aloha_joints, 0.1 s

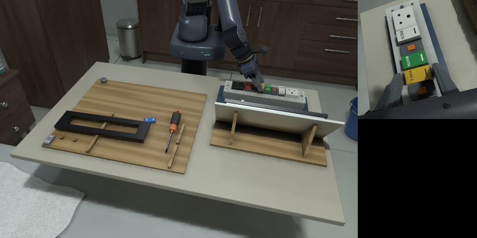R joints -25 44 92 55 36 -102, 477 317 79, 8 57 -82, 99 -12 1, 52. Torso joints 492. Base. Camera 1483 125 715, -76 -10 -64, -14 99 0
[-0.442, 0.776, 1.610, 0.965, 0.627, -1.785, 0.47, 0.492, 0.000, 0.000, 0.000]

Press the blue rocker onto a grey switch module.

[-0.441, 0.776, 1.610, 0.964, 0.627, -1.786, 0.47, 0.492, 0.000, 0.000, 0.000]
